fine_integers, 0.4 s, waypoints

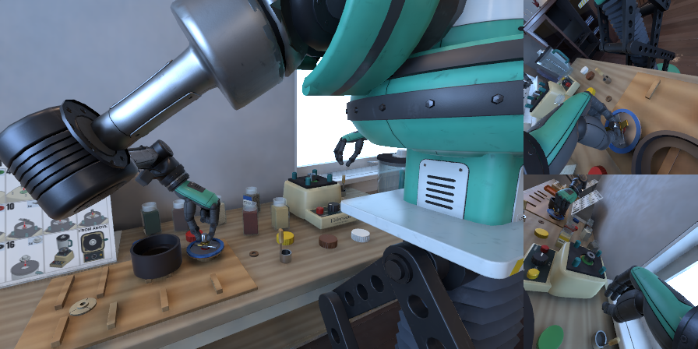R 539 -271 150, 12 24 -96, 42 87 26, 10, tips 15 35 124, 21 59 125, 4 60 125, -12 60 122, -27 62 109. L 371 289 55, 0 0 -100, 41 91 0, 3, tips 17 -33 124, 17 -57 126, 7 -45 63, -11 -42 56, -22 -42 51. Base. Camera -213 372 343, 90 -37 -24, -38 -92 -3
53908,-27101,15026,6875,29752,3998,959,1525,3468,12445,2083,5900,12528,375,5956,12530,-1234,5984,12204,-2721,6155,10922,37063,28879,5512,-6534,-30724,1,325,1699,-3291,12405,1703,-5740,12609,658,-4494,6282,-1050,-4240,5589,-2201,-4192,5074,0,0,0

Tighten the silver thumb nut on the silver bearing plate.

53939,-27059,15011,6879,29761,3991,977,1512,3473,12446,2080,5914,12505,376,5944,12499,-1235,5979,12206,-2728,6149,10923,37071,28880,5482,-6552,-30715,-4,0,1695,-3532,12308,1669,-5385,12510,657,-4497,6275,-1073,-4263,5575,-2141,-4144,5094,-1,-1,-4
